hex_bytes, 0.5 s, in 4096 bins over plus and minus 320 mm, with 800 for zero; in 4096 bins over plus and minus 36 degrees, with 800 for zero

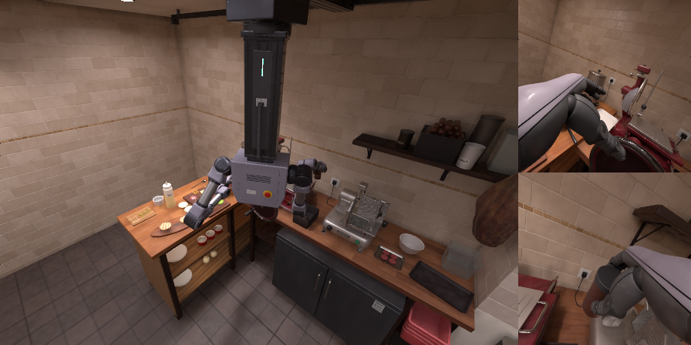R 478 814 1448, 16 90 40, 78 -36 51, 45, tips 15 15 124, 23 74 125, 5 75 125, -13 68 122, -33 69 109. L -127 898 1404, 82 41 40, 29 30 -91, 96, tips 15 12 123, 26 -105 124, 5 -106 125, -16 -106 122, -40 -102 103. Base. Camera 2211, 1 50 86, 100 -3 0

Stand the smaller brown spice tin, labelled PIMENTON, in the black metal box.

7C36CEA838797C18A2AFC800800800800800800800800800800800800800800800800800800800800800000800800800800800800800800800800800800800800800800800800
